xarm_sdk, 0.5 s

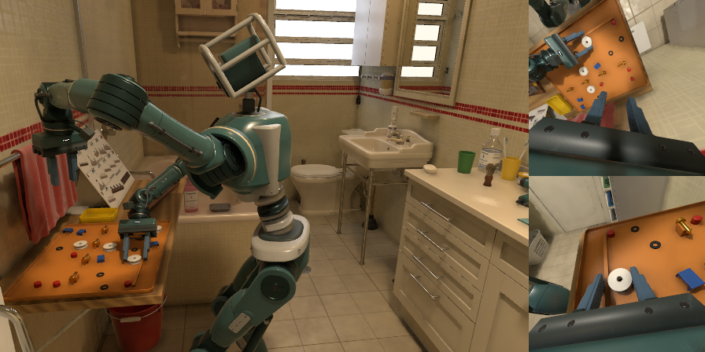R 334 182 20, -29 77 -57, 94 35 0, 46. L 436 302 299, 11 -5 -99, 36 93 -1, 36. Base. Camera -233 1068 590, 19 -94 -30, -98 -20 2
right.set_servo_cartesian([334.2, 182.3, 20.1, -179.9, -55.1, 110.6])
right.set_gripper_position(359)
left.set_servo_cartesian([436.1, 302.1, 298.6, -179.7, 6.7, 159.2])
left.set_gripper_position(277)
base.move(0.0, 0.0, 0.0)

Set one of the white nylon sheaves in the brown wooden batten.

right.set_servo_cartesian([334.6, 182.2, 27.1, -179.9, -55.1, 110.6])
right.set_gripper_position(475)
left.set_servo_cartesian([436.3, 302.1, 298.5, -179.7, 6.7, 159.2])
